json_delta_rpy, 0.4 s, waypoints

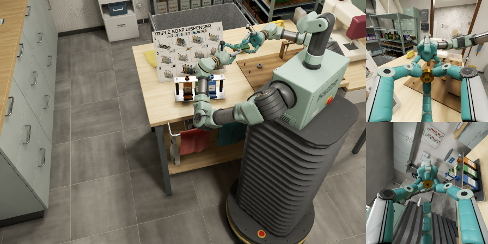R 485 -189 258, 4 100 5, -2 5 -100, 44, tips 0 -30 146, 26 15 146, -26 15 146. L 488 -133 258, -4 -100 -5, -85 1 52, 23, tips 0 20 132, 16 -9 132, -17 -10 132. Base. Camera -363 997 1231, 51 -44 -74, -68 -73 -4

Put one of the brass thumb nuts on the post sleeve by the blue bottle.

{"right": {"position": {"x": 2.7, "y": 54.4, "z": -0.9}, "thumb": {"thumb_x": 0.0, "thumb_y": -0.1, "thumb_z": 0.0}, "index": {"index_x": 0.1, "index_y": 0.0, "index_z": -0.1}, "middle": {"middle_x": -0.1, "middle_y": 0.0, "middle_z": -0.1}}, "left": {"position": {"x": -0.2, "y": 0.0, "z": 0.0}, "grip": 0.06, "thumb": {"thumb_x": 0.0, "thumb_y": -2.6, "thumb_z": -1.0}, "index": {"index_x": -2.0, "index_y": 2.0, "index_z": -1.1}, "middle": {"middle_x": 2.0, "middle_y": 1.9, "middle_z": -0.8}}, "base": {"forward": -0.1, "left": -0.1, "turn_left": 0.0}}
